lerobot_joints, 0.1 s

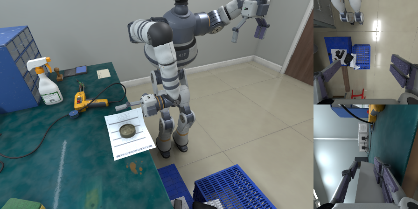R joints 125 0 9 105 -88 -98 90, 352 -405 50, 0 -100 -3, 0 3 -100, 44. L joints 160 41 71 107 -51 -95 62, 343 167 259, 0 0 -100, 0 100 0, 120. Torso joints 394. Camera 909 -444 480, -76 26 -59, 35 94 -4
{"right_j1.pos": 124.6, "right_j2.pos": 0.5, "right_j3.pos": 9.4, "right_j4.pos": 105.2, "right_j5.pos": -88.2, "right_j6.pos": -97.5, "right_j7.pos": 90.2, "right_grip.pos": 37, "left_j1.pos": 159.6, "left_j2.pos": 40.9, "left_j3.pos": 71.0, "left_j4.pos": 107.2, "left_j5.pos": -50.8, "left_j6.pos": -94.7, "left_j7.pos": 61.5, "left_grip.pos": 100, "t1.pos": 393.8}

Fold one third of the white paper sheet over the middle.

{"right_j1.pos": 123.7, "right_j2.pos": -0.7, "right_j3.pos": 8.2, "right_j4.pos": 102.9, "right_j5.pos": -89.5, "right_j6.pos": -97.8, "right_j7.pos": 88.9, "right_grip.pos": 37, "left_j1.pos": 159.6, "left_j2.pos": 40.9, "left_j3.pos": 71.0, "left_j4.pos": 107.2, "left_j5.pos": -50.8, "left_j6.pos": -94.7, "left_j7.pos": 61.5, "left_grip.pos": 100, "t1.pos": 393.9}
